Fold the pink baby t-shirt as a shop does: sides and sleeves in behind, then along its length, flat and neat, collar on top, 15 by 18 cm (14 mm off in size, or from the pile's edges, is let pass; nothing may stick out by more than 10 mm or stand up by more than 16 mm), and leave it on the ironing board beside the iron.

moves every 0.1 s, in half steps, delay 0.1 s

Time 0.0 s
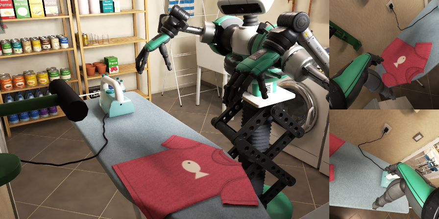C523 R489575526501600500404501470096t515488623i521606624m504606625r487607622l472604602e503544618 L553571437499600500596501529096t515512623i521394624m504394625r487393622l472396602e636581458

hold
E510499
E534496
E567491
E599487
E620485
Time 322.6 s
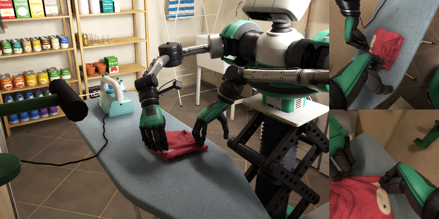C523 R497619455522597486499486401000t514546623i523550626m504548625r488547622l472549609e504570567 L536616465517598492598483501068t515495625i522412625m504412626r488411622l473413610e610550407

R502474501 L500476497t500499500i499501500r500501500l499497499
R501474506 L498478496502500501500t500496500i500502500m500501499r500506500l499502499
R499474512500502500500t502505498i499495498m500500499r500504500l500504500 L497478493503502502500t500499500i500502500m500502500r500502500l499498499e514488498
R498476520503506500500 L495478489505502503500t500498500m500501500r500501500l500500499
R497476532503510500500t502506498 L492478484508502506500t500492500i500505500m500503500r500503500l500502500
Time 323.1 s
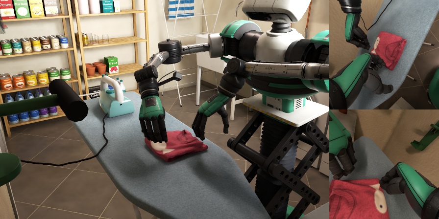C523 R497612457522597486498486401000t514544623i521551626m504549625r488549622l472551609e504567569 L535610464516598493599484500064t515493625i521413625m504414625r488415622l472413609e612547407

R494474543503512500500t501504498i500496498 L489478480511502505500t500496500m500505500
R493478551503512500500t501501499i500497499m500499500e502474553 L487480476513504506500t500496500i500505500m500505500r500505500l500505500
R493478559503516500500t501502499 L482480473515504510500t500497500i500505500m500505500r500505500l500504500
R491478567504518501500i500497499 L480482469518506513500t500494500i500507500m500507500r500507500l500506500
R491478575506520499500 L479482468518506513500t500491500i500505500m500505500
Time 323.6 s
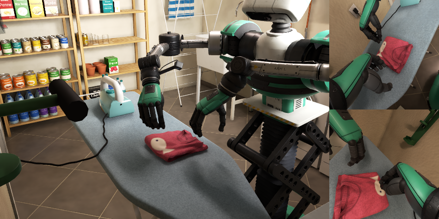C523 R495606470520597486485489402000t514543623i521552626m504550625r488551622l472553609e504561582 L532604458509600504600491495051t515486625i521421625m504420625r488421622l473419609e620549405

R489478581506520499500t501502499 L477480464520506514500t500490500i500507500m500507500r500507500l500506500
R489482585506522499500 L475482463521508515500t500489500i500510500m500510500r500510500l500510500
R488482582506522499500i500498499 L475484463520506517500t500498499i500503499m500502499r500506500l500506500
R495488553503514500500 L484490474512504511500t500491498i500506499m500504499r500505500l500506500
R499496519 Lt500497500i500504500m500504500
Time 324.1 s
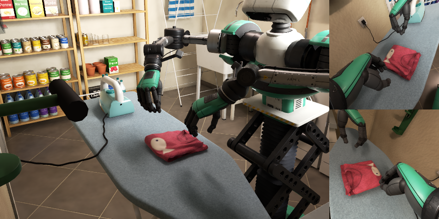C523 R491601491517598486465493406000t514543623i522552626m504550625r488551622l472553609e510558602 L525599449497598521599506489029t515474624i521431625m504430625r488432622l472430609e629553404

Lt500495499i500502500m500502500r500502500
Lt501490497i500505499m500503499
Lt500501500i500499500m499500500
R500498500 Lt500497500i500503500m500502500
Lt500492498i500505499m500503500
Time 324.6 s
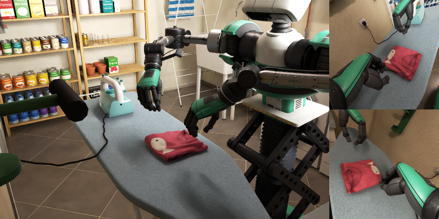C523 R491601492517598486465493407000t514543623i522552626m504550625r488551622l472553609e511558605 L525599448496598522599507488017t516467623i521435625m504434625r488434622l472433610e630554404

R500498500 Lt499503501i500499500m500499500
Lt499507502i500497501m500500501
Li500497501
hold
hold
Lt505499500i500495501m500499500
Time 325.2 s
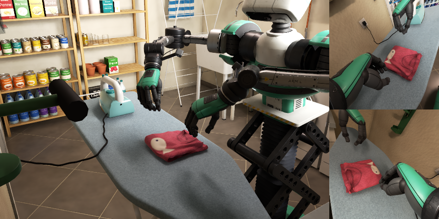C523 R491600492517598486465493406000t514543623i522552626m504550625r488551622l472553609e511558604 L525599448496598522599507488020t515470624i521435625m504435626r488434622l472433610e630554404

Lt528486497i501478501m500488503r499495501l500499500
Lt546468484i503450493m499455503r498473503l496489500
Lt544452468i504439480m500428488r496444493l493476497
Lt519445458i504448472m501433476r496434478l490458485
Lt496455463i503473480m501459474r498456479l490458478
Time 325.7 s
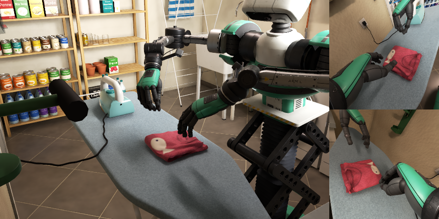C523 R491600492517598486465493406000t514543623i522552626m504550625r488551622l472553609e511558604 L525599448496598522599507488041t567432602i525377614m503375624r484391621l467415608e630554404

Lt487473478i501489490m501484486r499481486l495472481
Lt493491492i501495495m500494493r500492492
Lt494497500r499494494l500496495
L497504498502502501500
L490510493502506504500
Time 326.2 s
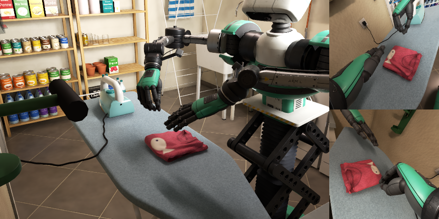C523 R491600492517598486465493406000t514543623i522552626m504550625r488551622l472553609e511558604 L524599448496598522599507488030t557396574i527357597m504347602r482356598l460378586e630554404

L484516488503510507500
L479522485501514508500t501500500
L477524484500516510500
L474526484502518511500t499500500r500500499
L471530482502520511500t497499500
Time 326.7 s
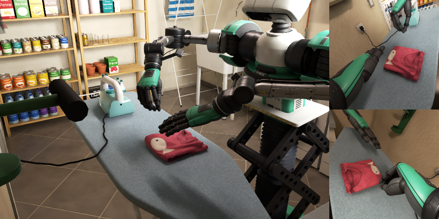C523 R491600492517598486465493407000t514543623i522552626m504550625r488551622l472553609e511558604 L519605445492597524596514476030t557397574i527356597m504347602r482355598l460377585e628557404

L469532481502520511500
L469532481504520512500t499499500
L469532478502520514500t501500500e472528505
Ri500498500 L467534477501522513500e465528507
L466534478500524514500t499500500r500500501
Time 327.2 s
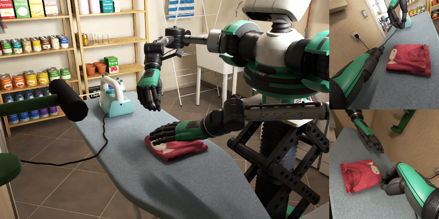C523 R491600492517598486465493406000t514543623i522552626m504550625r488551622l472553609e511558604 L510613440487595528588524459029t555396574i527356597m504347602r482355597l460377585e621564404

R499498502t500501499 L466534478501524516500t499500500
L466534478501522516500t501500500
L466532478500520514500
L468532480498520513500
Rt500502500 L469532481498520513500r500500499
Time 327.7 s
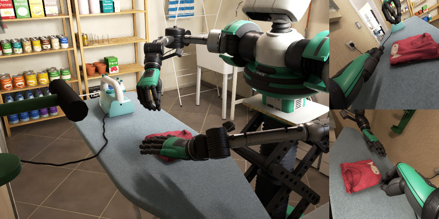C523 R491600492517598486465493407000t514542623i522551626m504549625r488551622l472553609e511558605 L501622434481593532573535442029t556396574i527356597m504347602r482355598l460377585e610575408

L469530481500520514500
Rt500503500 L471526482501518513500r500500499
Ri499498499 L476524483499516512500
L477522484497514510500
L480520486497512508500
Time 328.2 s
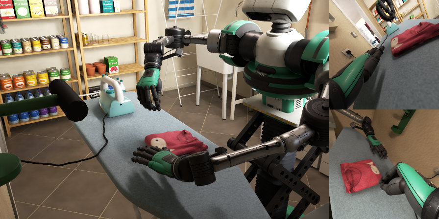C523 R491600492517598486465493407000t514543623i522552626m504549625r488551622l472553609e511558605 L493630429476590536557543430029t556396574i527356597m504347602r482355597l460377585e595582417

L486512492498508506500
hold
Ri500498499
hold
hold
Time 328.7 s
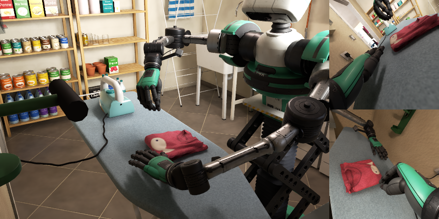C523 R491600492517598486465493406000t514543623i522552626m504550625r488551622l472553609e511558605 L491632428474590536552544427029t556396574i527356597m504347602r482355597l460377585e587582423

R500500500 L508494516498494499500
L517488534498488499500e571498448
Re500492500 L526486543498484499500e578494450
L526484546500484500500e569494461
L525486545500484500500
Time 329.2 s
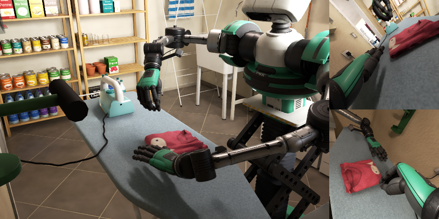C523 R491600492517598486465493406000t514543623i522552626m504550625r488551622l472553609e511557605 L494630434472590532559543431029t556396574i527356597m504347602r482355597l460377585e598582415

L523490543500484500500
L523490543502484501500
L523492543502486501500
L524494542500486500500
L524496542500484500500
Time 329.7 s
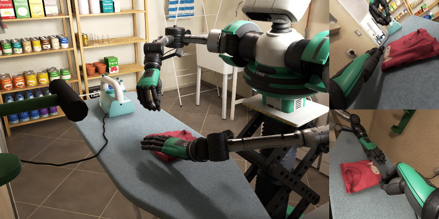C523 R491600492517598486465493406000t514543623i522552626m504550625r488551622l472553609e511557605 L500627446467590528568543441029t556396574i527356597m504347602r482355597l460377585e612580409

L524498546500482500500e524470487
L524500546502484501500e515462489
L521500537502488501500e509464491
L516500526500490500500e502472494
L511500520500492500500e498472496
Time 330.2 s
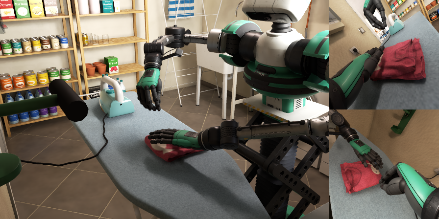C523 R491600492517598486465493406000t514543623i522552626m504550625r488551622l472553609e511557605 L506627456463590523576543451029t556396574i527356597m504347602r482355597l460377585e617572406

L509502519500492500500e494470498
L511500520500492500500e493476500
L515502530502494501500e506508499
L516502533502492501500
L515502528502490501500
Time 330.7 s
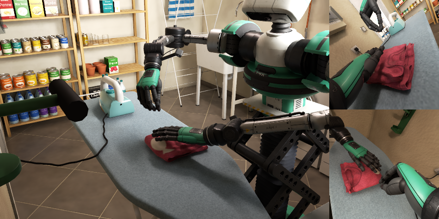C523 R491600492517598486465493406000t514543623i522552626m504550625r488551622l472553609e511557605 L509628463461590521579544457029t556396574i527356597m504347602r482355597l460377585e617567405

L516502526500488500500
L517504532499486502500
L517506534500486503500
L515506528500490503500
L511508520500492503500
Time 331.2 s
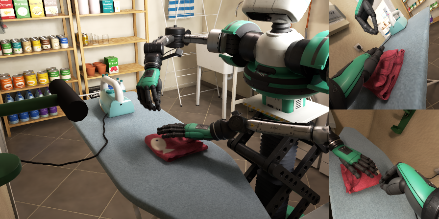C523 R491600492517598486465493406000t514543623i522552626m504550625r488551622l472553609e511557605 L513629471458589517583545467029t556396574i527356597m504347602r482355597l460377585e624584408

L506514509
L502520504
L500526500
L500530500
L500518500
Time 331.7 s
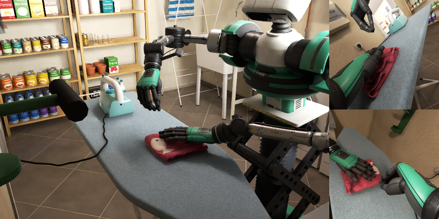C523 R491600492517598486465493406000t514543623i522552626m504550625r488551622l472553609e511557605 L514634472457589516583546469029t556396574i527356597m504347602r482355597l460377585e625590411

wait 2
L500500500
L500504500
Ri499497499 L500508500
L500508500
L502510501
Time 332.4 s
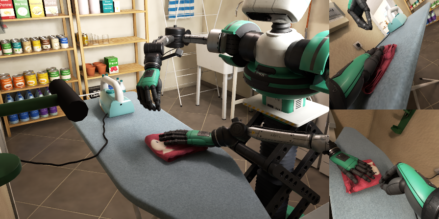C523 R491600492517598486465493406000t514543623i522552626m504550625r488551622l472553609e511557605 L514637472457589516583546469029t556396574i527356597m504347602r482355597l460377585e625592411

L502512501
L500512500
L500510500
L500512500r501500501
L500514500m500500501l501500501
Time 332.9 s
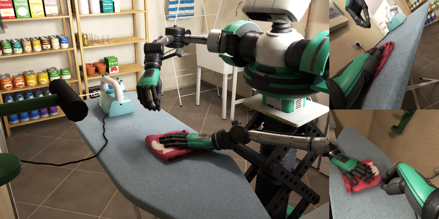C523 R491600492517598486465493406000t514543623i522552626m504550625r488551622l472553609e511557605 L514639472457589516583546469030t556396574i527356596m504347601r482355596l460377585e626594412

L500514500t499500500
L502512501i499501502r500502503
Li499502502m500502503r500503503l500502502
L500500500500500497500r500503504
Ri500498499 Li500502502m500503503
